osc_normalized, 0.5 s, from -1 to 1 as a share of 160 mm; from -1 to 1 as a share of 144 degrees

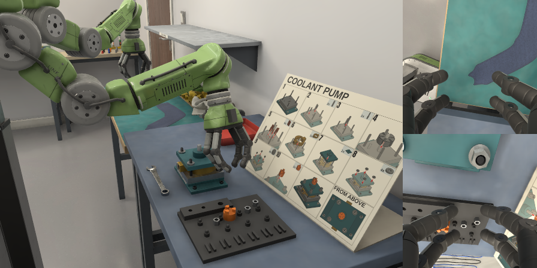R 545 -159 90, 13 -33 -93, 92 38 0, 27, tips 18 -22 146, 18 21 146, -18 21 146, -18 -21 147. L 296 561 170, 0 0 -100, 92 39 0, 55, tips 19 35 146, 18 -36 146, -18 -35 147, -18 35 146. Base. Camera 369 -899 481, 13 92 -38, 99 -14 -1

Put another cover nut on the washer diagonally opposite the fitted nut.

[0.171, -0.497, -0.174, 0.005, 0.002, 0.280, 0.56, 0.000, 0.000, 0.000, 0.000, 0.000, 0.000, 0.000, 0.000, 0.000, 0.000, 0.000, 0.000, -0.002, -0.002, 0.002, 0.000, 0.000, 0.000, 0.13, 0.000, 0.000, 0.000, 0.000, 0.000, 0.000, 0.000, 0.000, 0.000, 0.000, 0.000, 0.000, 0.000, 0.000, 0.000]
